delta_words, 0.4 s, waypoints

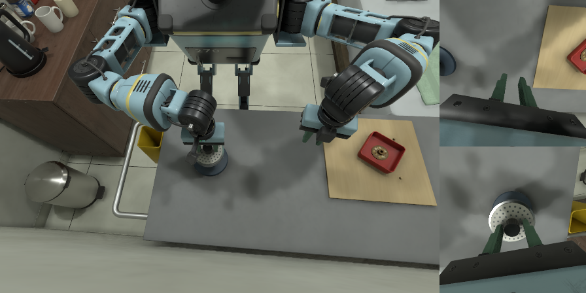R -67 604 253, 0 100 0, -100 0 3, 42. L 229 538 245, 0 100 0, 97 0 -26, 25. Base. Camera 709, -4 92 39, 100 5 0

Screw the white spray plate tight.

R right 0 ccw 48 close 6 L right 0
